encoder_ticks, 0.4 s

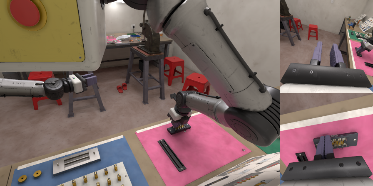R joints -36 40 3 104 40 -54 -13, 231 -441 37, 23 8 -97, 32 -95 0, 1. L joints 28 32 -85 107 -84 -25 117, 371 -43 221, 56 -83 0, -83 -56 0, 24. Torso joints 547. Base. Camera -339 -189 554, 86 -11 -51, -10 -99 3
1644,2501,2082,3236,2505,1437,1901,1,2363,2412,1081,3266,1096,1766,3374,24,547,0,0,2048

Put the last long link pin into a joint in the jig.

1644,2503,2083,3236,2507,1436,1901,0,2363,2412,1081,3266,1096,1766,3374,24,547,0,0,2048
